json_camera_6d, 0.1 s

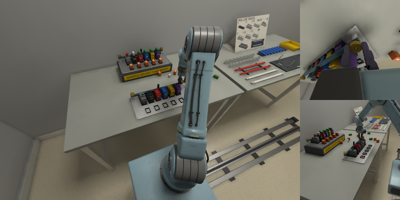R 214 -138 836, 0 64 77, 99 10 -8, 26. Base. Head -20 50. Camera 616, 0 -64 -77
{"arm": {"position": [0.214, -0.138, 0.836], "rotation": [0.125, -0.763, 0.634, 0.992, 0.096, -0.079], "gripper": 0.026}, "base": [0.000, 0.000, 0.000], "head": [-0.358, 0.872]}

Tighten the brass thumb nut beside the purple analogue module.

{"arm": {"position": [0.214, -0.144, 0.841], "rotation": [0.592, -0.619, 0.516, 0.806, 0.456, -0.377], "gripper": 0.000}, "base": [0.000, 0.000, 0.000], "head": [-0.358, 0.872]}
